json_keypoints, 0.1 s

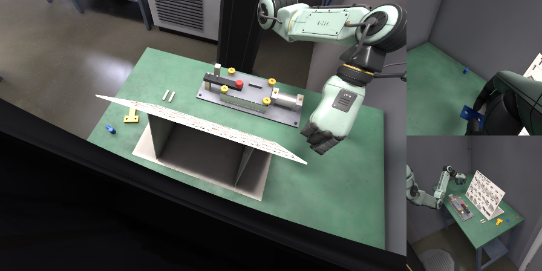R 628 345 926, 4 -2 -100, 99 -14 4, 9, tips 22 36 129, 24 73 131, 8 54 78, -14 51 69. Base. Camera 914 135 1405, -37 -14 -92, -33 94 -1
{"arm": {"points": [623.7, 346.7, 1045.5, 613.9, 346.6, 925.1, 642.1, 342.6, 926.2], "thumb": [22.0, 36.0, 128.9], "index": [23.7, 73.4, 130.9], "middle": [7.7, 53.8, 78.1], "ring": [-13.6, 50.5, 68.8]}, "base": [0.0, 0.0, 0.000]}

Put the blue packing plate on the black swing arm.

{"arm": {"points": [623.7, 346.8, 1065.4, 618.2, 346.1, 945.1, 638.0, 343.3, 945.9], "thumb": [22.1, 39.3, 127.3], "index": [24.3, 70.3, 129.2], "middle": [7.7, 53.4, 78.7], "ring": [-13.6, 50.2, 69.4]}, "base": [-0.2, 0.0, 0.000]}
